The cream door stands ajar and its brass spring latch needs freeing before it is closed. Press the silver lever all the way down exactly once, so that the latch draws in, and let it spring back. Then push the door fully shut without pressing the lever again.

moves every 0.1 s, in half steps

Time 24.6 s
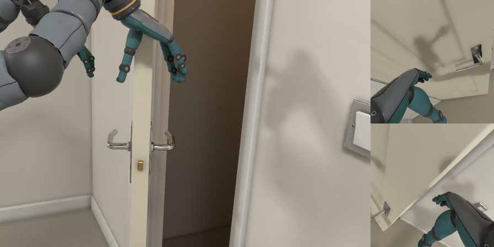C518 R484542454500600500591500541096t515488623i521606624m504606625r487607622l472604602e448528387 L425558524500600500409500459096t515512623i521394624m504394625r487393622l472396602e350548528

R498500496 L498498496
Lt500501499i500498499
Lt500508497i500491496m500495498r500498499
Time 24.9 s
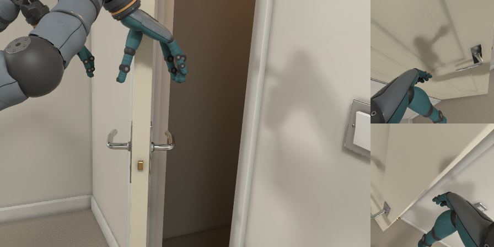C518 R484542454500600500591500541096t515488623i521606624m504606625r487607622l472604602e448528387 L425558523500600500409500459096t515512623i521394624m504394625r487393622l472396602e350548528

L499500497t499515492i500484491m500490494r500492495l499495497
Lt501520487i500479485m500482487r500485490l499489492
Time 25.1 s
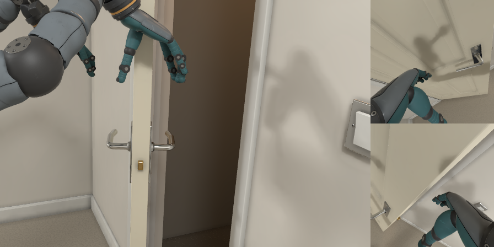C518 R484542454500600500591500541096t515488623i521606624m504606625r487607622l472604602e448528387 L425558523500600500409500459096t515520620i521388622m504389623r487390620l472394601e350548528

Lt501516487i500484488m500482486r500483488l498483485
Lt499509491i500490490l499487488
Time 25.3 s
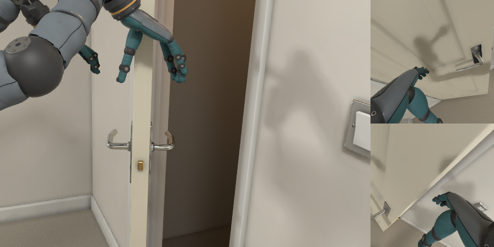C518 R484542454500600500591500541096t515488623i521606624m504606625r487607622l472604602e448528387 L425558524500600500409500459096t516533611i521375612m504376613r487379612l471385594e350548528

Lt499504496m500493495r500492494
Lt500501498i500498497r500494495l499496495
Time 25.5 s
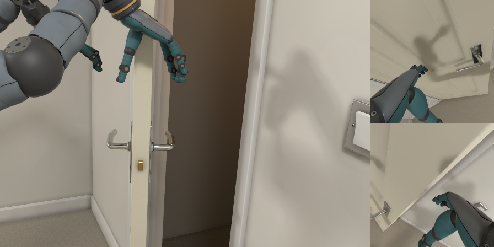C518 R484542454500600500591500541096t515488623i521606624m504606625r487607622l472604602e447528387 L425558524500600500409500459096t515536607i521371608m504371609r487373608l470378587e350548528

Ll499497496
R498498489 L503508485503500495500r500498498
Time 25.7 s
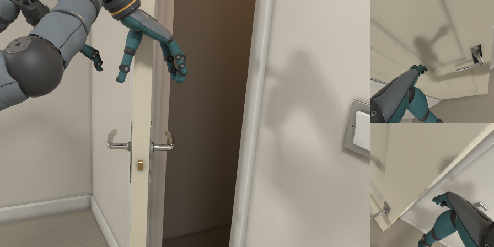C518 R484542454500600500591500541096t515488623i521606624m504606625r487607622l472604602e447528387 L425558524500600500409500459096t515536606i521371607m504369608r487369605l470377586e350548528

R498500477 L510522466505502489500
R496500466 L519538448507502481500
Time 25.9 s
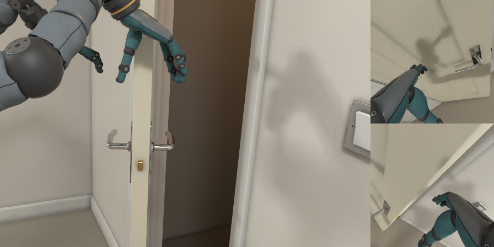C518 R484542453500600500591500541096t515488623i521606624m504606625r487607622l472604602e448528385 L427560521504600502409504459096t516536606i521370607m504369608r487369604l470377586e349549528

R494500458 L525550435511502476500
R493500452 L530562431511502472500
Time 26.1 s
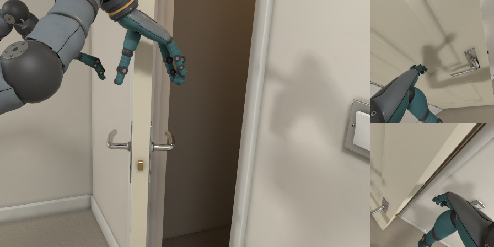C518 R483542448500600500591500541096t515488623i521606624m504606625r487607622l472604602e449529381 L430566514513599506409514460096t516536606i521370607m504369608r487369604l470377586e347551528

R494500451 L536568433513502468500
R494500453 L537572438514504467500
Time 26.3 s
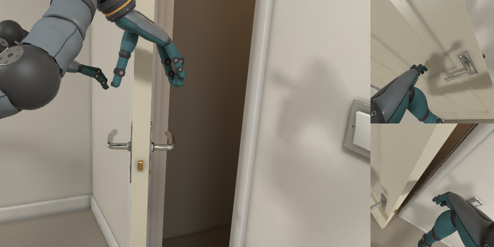C518 R483542443500600500591500541096t515488623i521606624m504606625r487607622l472604602e449530377 L435573507525596511412527462096t516536606i521370607m504369608r487369604l470377586e347555528

R496500455 L540572445513504465500
R496498462 L542570458513504465500
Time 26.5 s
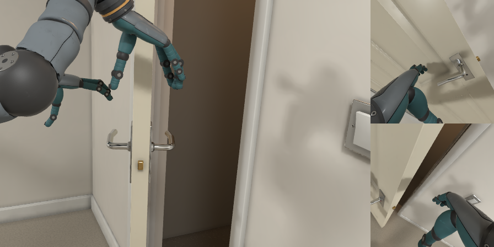C518 R483542439500600500591500541096t515488623i521606624m504606625r487607622l472604602e449531372 L438580502534593514414537464096t516536606i521370607m504369608r487369604l470377586e349560528

R495498471 L542570468514504464500
R495500482 L542566479516502465500e525562487
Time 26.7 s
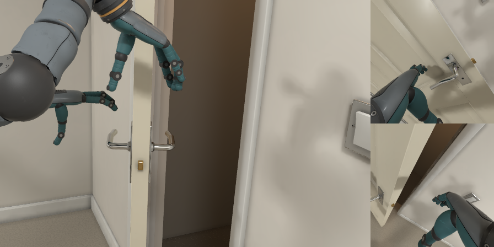C518 R482542435500600500591500541096t515488623i521606624m504606625r487607622l472604602e449531370 L445589497549585519421553469096t516536606i521370607m504369608r487369604l470377585e352566527

R497500491 L541560488513502468500e521556485
L534548496510502473500e514548485
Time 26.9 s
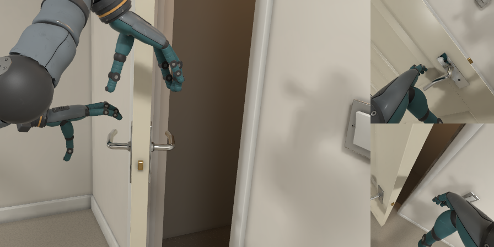C518 R482542434500600500591500541096t515488623i521606624m504606625r487607622l472604602e449531369 L450596496559577522428563472096t516536606i521370607m504369608r487369604l470377585e354573526

L524538499509502479500e510536488
L514522500507502485500
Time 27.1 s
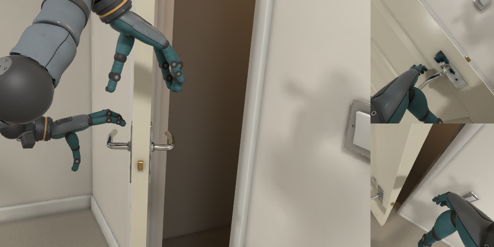C518 R482542434500600500591500541096t515488623i521606624m504606625r487607622l472604602e449531369 L453601496565572524433570475096t516536606i521370607m504369608r487369604l469376585e355577524

hold
hold
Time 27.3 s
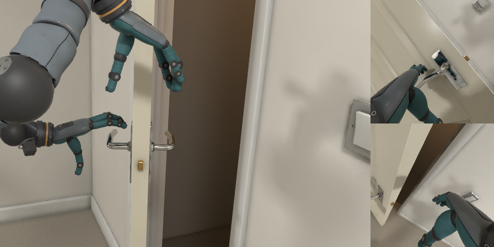C518 R482542434500600500591500541096t515488623i521606624m504606625r487607622l472604602e449531369 L454602496568569525435572476096t516536606i521370607m504369608r487369604l469376585e355578524

hold
hold
hold
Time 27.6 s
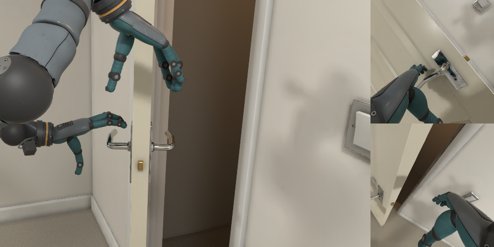C518 R482542434500600500591500541096t515488623i521606624m504606625r487607622l472604602e449531369 L454601496568569525435572476096t516536606i521370607m504369608r487369604l469376585e355578524

R497500498 L498496499
hold
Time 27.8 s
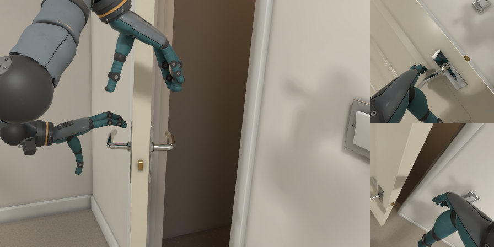C518 R482542434500600500591500541096t515488623i521606624m504606625r487607622l472604602e449531369 L454601496568569525435572476096t516536606i521370607m504369608r487369604l469376585e355578524

hold
L497502498498500499500
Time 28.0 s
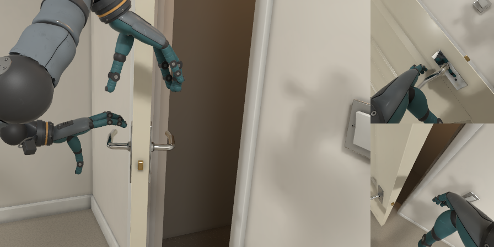C518 R482542434500600500591500541096t515488623i521606624m504606625r487607622l472604602e449531369 L454601496568569525435572476096t516536606i521370607m504369608r487369604l469376585e355578524

L495518492488500500500
L497534486477500499500
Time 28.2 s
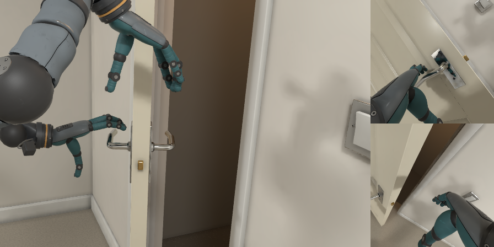C518 R482542434500600500591500541096t515488623i521606624m504606625r487607622l472604602e449531369 L454604495568571520435570471096t516536606i521370607m504369608r487369604l469376585e355579524

L498536482468500498500
L499532480464500496500
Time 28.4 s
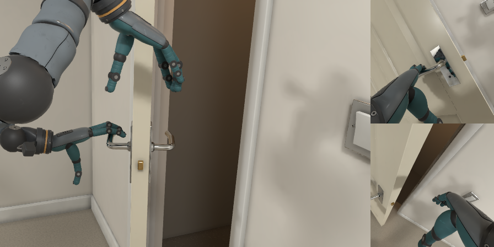C518 R482542434500600500591500541096t515488623i521606624m504606625r487607622l472604602e449531369 L454608493569572511436567462096t516536606i521370607m504369608r487369604l469376585e355581523

L499524480463500498500
L498520477463500498500r500501501l500499498
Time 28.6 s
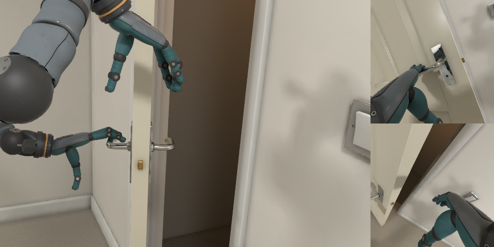C518 R482542434500600500591500541096t515488623i521606624m504606625r487607622l472604602e449531369 L454610490569572501437561453096t516536606i521370606m504369608r487368604l469376584e354582522

L498514477462500497500l500499499
L499512476462500497500i500501501r500502501e501506498
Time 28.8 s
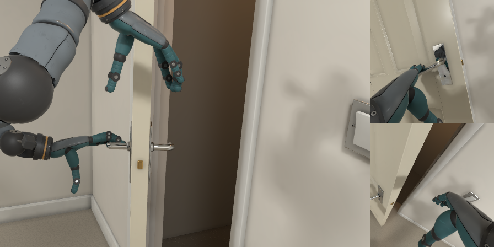C518 R482542434500600500591500541096t515488623i521606624m504606625r487607622l472604602e449531369 L454611488570570490438555445096t516536606i521369606m504369608r487368604l470376584e353584522

L499508476463500498500
L500508474463500498500i500502502r500502502
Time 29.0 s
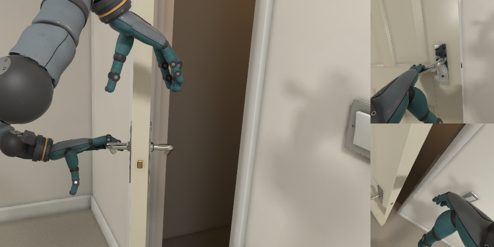C518 R482542434500600500591500541096t515488623i521606624m504606625r487607622l472604602e449531369 L454612485571568481438548437096t516536606i521369606m504369608r488368603l469375583e353584521

L500506474463502498500r500502502
L500504474465502499500
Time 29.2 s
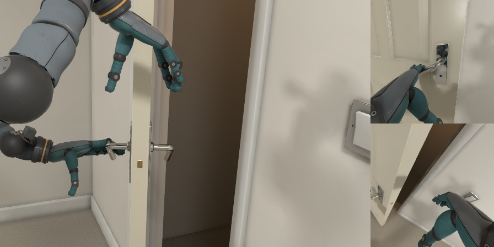C518 R482542434500600500591500541096t515488623i521606624m504606625r487607622l472604602e449531369 L455612483572564472439539432096t516536606i521369606m504369608r488368604l469375583e353585521

L499504476469500499500r500503502
L500504478477500499500i499503502
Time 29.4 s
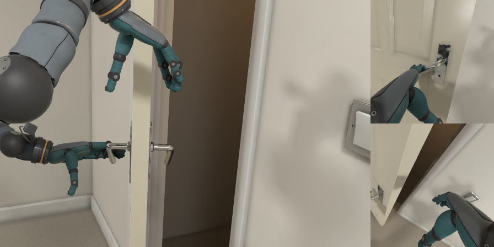C518 R482542434500600500591500541096t515488623i521606624m504606625r487607622l472604602e449531369 L455611481573560466440533427096t516536606i522369606m504369608r488367603l469375583e353586520

L498504484486502500500i499503503
Lr499505504
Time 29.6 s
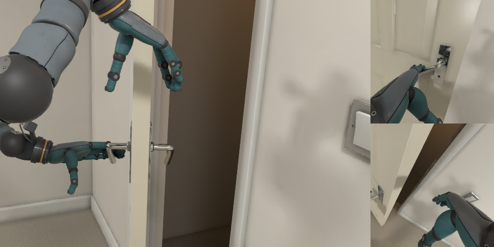C518 R482542434500600500591500541096t515488623i521606624m504606625r487607622l472604602e449531369 L455611481573558464440531427096t516536606i522369606m504369608r488366602l469374582e352587520

Li499503503
Li498504503r499506505
L498510489499502502500t499498503i499504503m500504503r499505504l501503504
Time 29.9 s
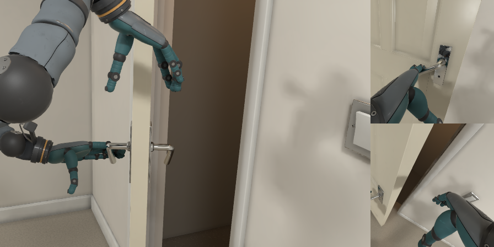C518 R482542434500600500591500541096t515488623i521606624m504606625r487607622l472604602e449531369 L455611481573558464440531427096t516536606i521369606m504369608r488367603l469374582e352587520

L496510495509502504500t499492508i499503502m500509508r499503502l502507509
L496510502520502506500t500489510m500512510l503510511
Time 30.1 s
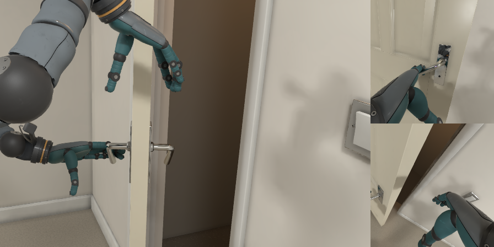C518 R482542434500600500591500541096t515488623i521606624m504606625r487607622l472604602e449531369 L455612482573561468439535429096t515531612i522369607m504375614r488368604l470377586e352586520

R498498496 L497506508530502505500t500490507m500510507l502511511
L497502512536502504500t500492505m500498498l502511510e508488505
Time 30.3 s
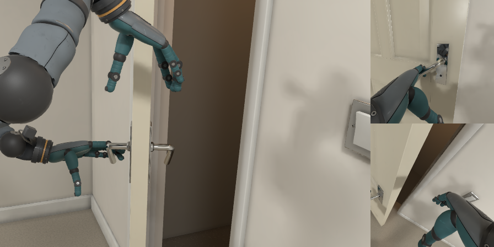C518 R482542434500600500591500541096t515488623i521606624m504606625r487607622l472604602e449531369 L454612484571566475438542433096t515525616i521371608m504380617r487369604l470383593e353586521

L497498515536502504500m500495495l502511509
L496494517536502504500l502511508
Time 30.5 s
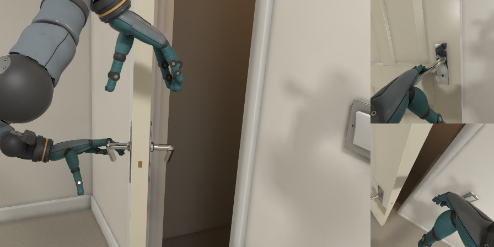C518 R482542434500600500591500541096t515488623i521606624m504606625r487607622l472604602e449531369 L454612486571569484438550440096t515521618i521371608m504375613r487369604l470388597e353584521

L496492517537502502500t500498501l502508506
L497492515538500503500t500497501l501505503
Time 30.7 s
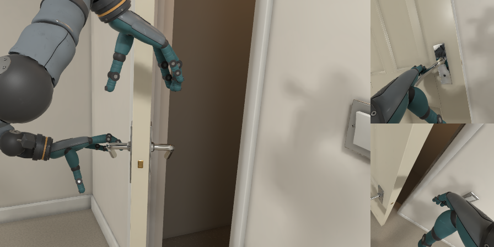C518 R482542434500600500591500541096t515488623i521606624m504606625r487607622l472604602e449531369 L454612488570571491437555445096t515521619i521371608m504374612r487369604l471391599e353583522

L499490516538500503500l501504503
L499488516537502502500t500497501
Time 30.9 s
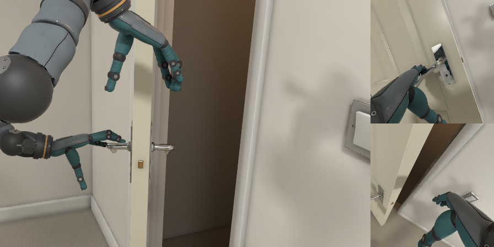C518 R482542434500600500591500541096t515488623i521606624m504606625r487607622l472604602e449531369 L454610491569572504436563456096t515518619i521371608m504374612r487369604l471394601e354583522

L497484515537502502500t500498501
L497474512534500503500e510484507
